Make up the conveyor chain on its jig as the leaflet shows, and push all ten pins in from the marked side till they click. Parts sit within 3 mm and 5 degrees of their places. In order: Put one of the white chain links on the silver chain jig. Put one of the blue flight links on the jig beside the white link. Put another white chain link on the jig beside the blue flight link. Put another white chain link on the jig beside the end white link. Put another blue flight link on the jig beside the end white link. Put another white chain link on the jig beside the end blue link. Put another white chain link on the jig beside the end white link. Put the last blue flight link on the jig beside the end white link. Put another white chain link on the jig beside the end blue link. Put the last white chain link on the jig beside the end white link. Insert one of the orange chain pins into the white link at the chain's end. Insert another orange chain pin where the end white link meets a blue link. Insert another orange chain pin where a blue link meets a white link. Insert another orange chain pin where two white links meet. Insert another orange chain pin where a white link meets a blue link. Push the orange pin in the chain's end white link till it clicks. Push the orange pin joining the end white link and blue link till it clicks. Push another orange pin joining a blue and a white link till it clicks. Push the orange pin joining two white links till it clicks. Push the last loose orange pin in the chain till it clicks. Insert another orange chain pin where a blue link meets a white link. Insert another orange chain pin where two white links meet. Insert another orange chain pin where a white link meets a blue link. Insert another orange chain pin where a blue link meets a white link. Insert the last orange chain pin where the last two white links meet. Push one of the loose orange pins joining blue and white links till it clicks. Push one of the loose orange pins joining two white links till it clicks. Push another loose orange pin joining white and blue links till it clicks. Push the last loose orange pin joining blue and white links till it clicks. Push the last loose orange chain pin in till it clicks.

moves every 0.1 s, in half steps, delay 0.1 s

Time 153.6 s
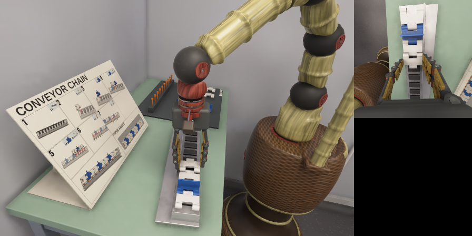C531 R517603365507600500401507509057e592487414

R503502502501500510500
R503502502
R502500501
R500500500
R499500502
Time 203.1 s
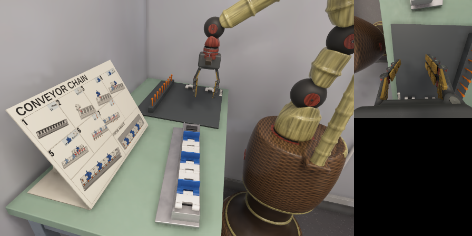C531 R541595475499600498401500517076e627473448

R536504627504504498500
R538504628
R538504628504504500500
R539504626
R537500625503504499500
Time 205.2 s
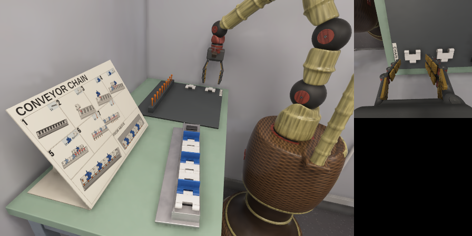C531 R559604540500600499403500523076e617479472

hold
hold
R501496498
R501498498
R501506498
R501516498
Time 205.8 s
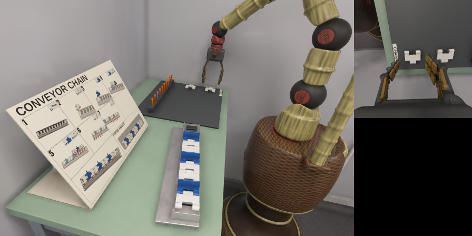C531 R559604540500600499403500523076e617479472

R501532498
R502544497500500500468
R502540497
R501526498502500501500
hold
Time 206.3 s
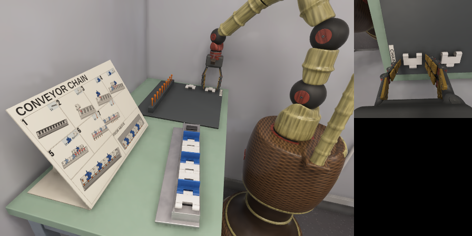C531 R559613540500600499403500523073e614481476

hold
R502496497
hold
hold
hold
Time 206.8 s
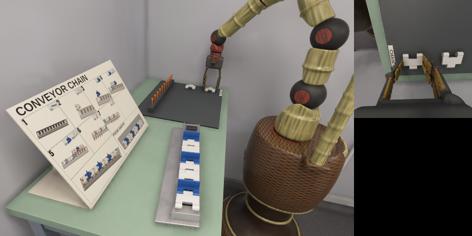C531 R559614540500600499403500523057e614481476

hold
R503484499
R503468499
R501442498
R498426492
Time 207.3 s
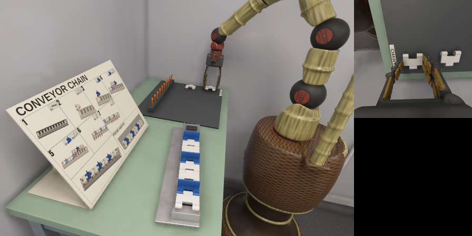C531 R560610540500600499403500523057e615481475

R493430477
R489452456499498497500
R481472435498498496500
R472486414498498496500
R467490392499496495500
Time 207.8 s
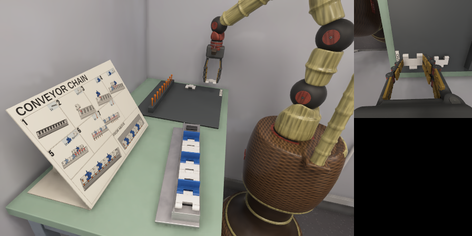C531 R555598527502600499403502522057e620476464

R466492374499496495500
R463492368498496496500
R463494368496496495500
R461494370496496495500
R460492371496496495500
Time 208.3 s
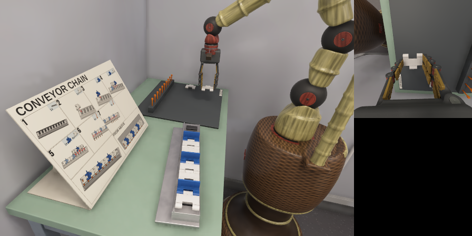C531 R547597498507600500402507519057e621474455

R461492370496496495500
R463492368496496495500
R461492370495496497500
R461490370495496497500
R461490370496496495500
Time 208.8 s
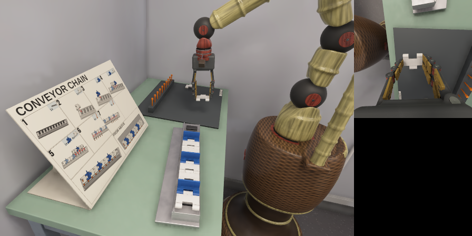C531 R536595464511599500402511515057e618474449

R463492368494496494500
R460492369494498494500
R460494371496498495500
R464494378496496495500
R468496390
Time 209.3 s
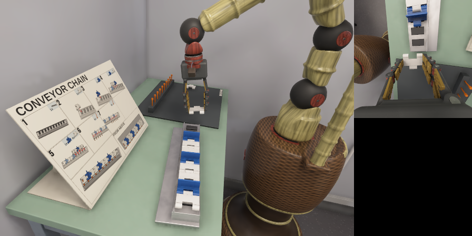C531 R526594430517599499402517512057e608476441

R476506411497498498500
R482516433497498498500
R489526461
R493528480
R501524494
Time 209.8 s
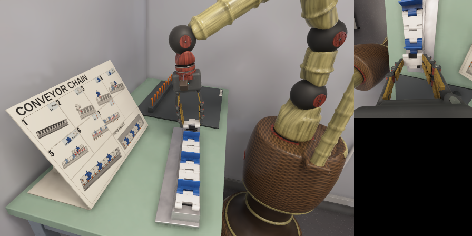C531 R520598412519598498402519509057e598480434

R503514499
hold
R502500501
hold
hold
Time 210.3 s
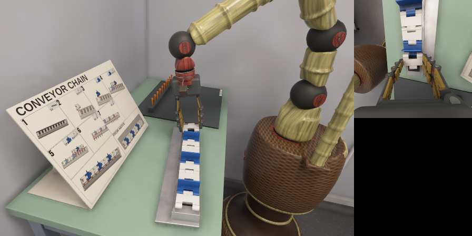C531 R520601411519598498402519509057e596481434

hold
hold
R503496502
R504496505
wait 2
R502496501
hold
R502498501
R504504500
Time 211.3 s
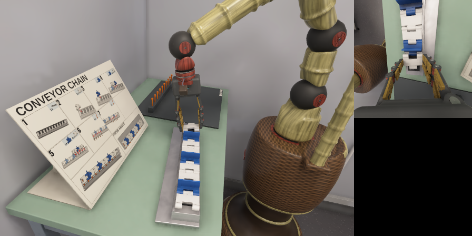C531 R520601412519598498402519509057e596481434

R504506500
R504504500
R504500500
R509498501
R509498501500500504500
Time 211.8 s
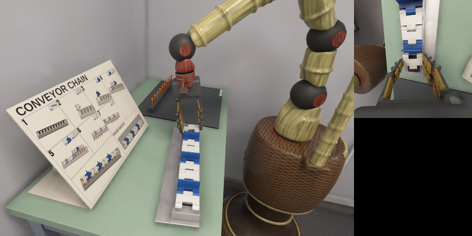C531 R520603412519598498402519509057e596482434

R506498501499500509500
R506500501501500514500
R506500501501500517500
R504502500501500517500
R504502500501500514500
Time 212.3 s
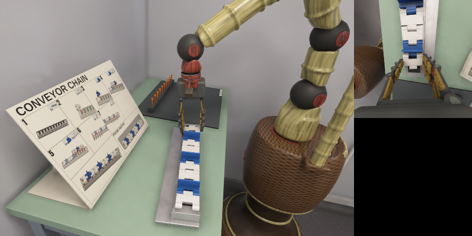C531 R522603412510599498401510510057e602479434

R504504500502500513500
R503502502501500510500
R503504502
R502502501
R499502502
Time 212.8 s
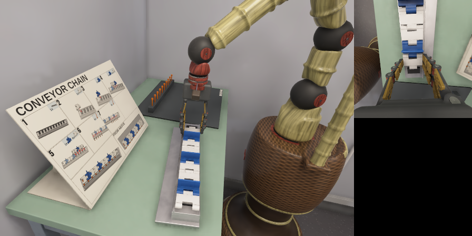C531 R522605412500600499400500510057e607478435

R497500501
hold
R502498501
R502498501499500502519
hold
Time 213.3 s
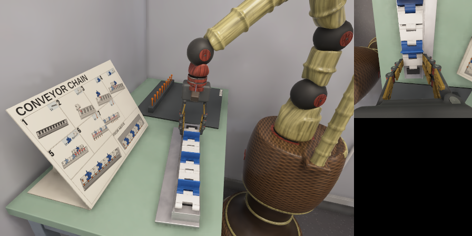C531 R522606412501600499400501510057e606479435

hold
hold
hold
hold
hold
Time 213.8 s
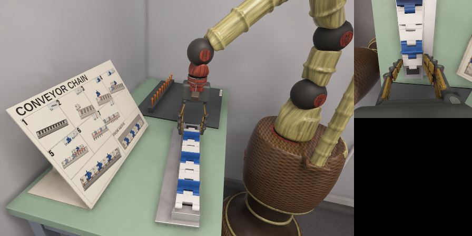C531 R521606412500600499400500510070e606479435

hold
hold
hold
R503484502
R503470502
R504448505
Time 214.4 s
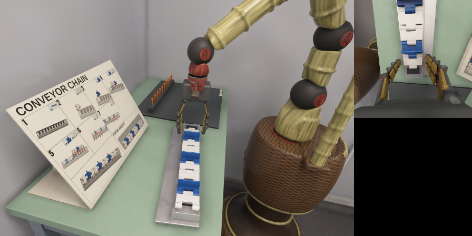C531 R522604412500600499400500510076e606478435

R504436512
R502444527
R504466547500502500500
R506488571501504498500
R508496591
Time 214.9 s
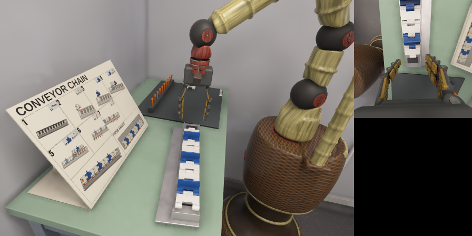C531 R522593421500600498401500511076e613475439

R509498613502502501500
R512500628502504501500
R513500634
R512502635503504499500
R512502635503504499500
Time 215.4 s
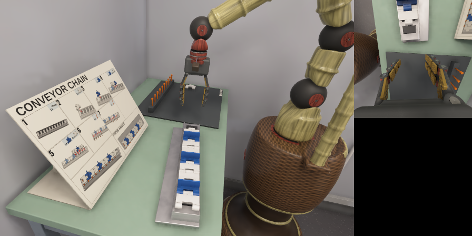C531 R524594449500600498401500513076e616474445

R510502634503504499500
R510502634503504499500
R509502633503504499500
R509504633503504499500
R508506635504504500500
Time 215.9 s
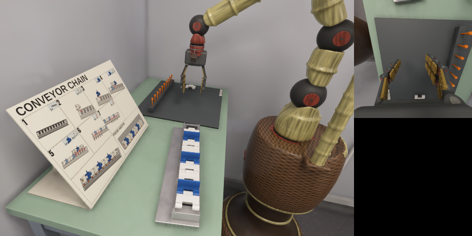C531 R526595483500600498401501517076e613475453

R509506636504504500500
R512504635503504499500
R512502635502504501500
R512502635503504502500
R511502630504504500500
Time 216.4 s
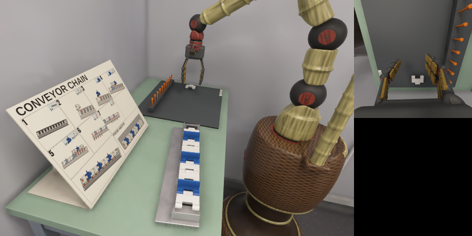C531 R528597518500600498402500520076e607479466

R510504620503504499500
R507506602
R506510580503502499500
R504516551
R503524530
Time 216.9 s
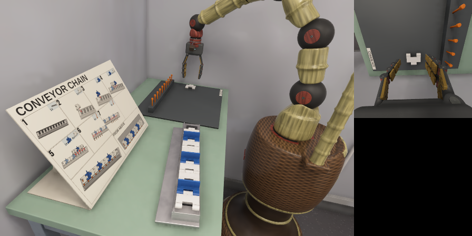C531 R530599544500600498403501523076e601485480

R500522512
R502514501
R501504498
hold
hold
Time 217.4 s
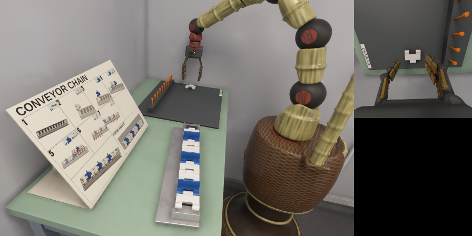C531 R530603547500600499403500523076e599487483

hold
hold
R500496496
R500496493
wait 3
R502506497
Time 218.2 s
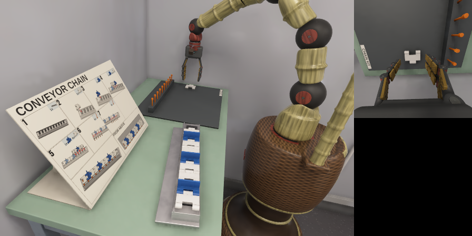C531 R530603547500600499403500523076e599487483

R502518497
R502536497
R502544497502502501468
R504540498
R504526498
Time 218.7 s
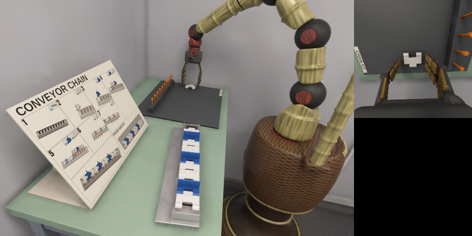C531 R530612546500600499403500524076e597489484

R504510498
R502502497
hold
hold
hold
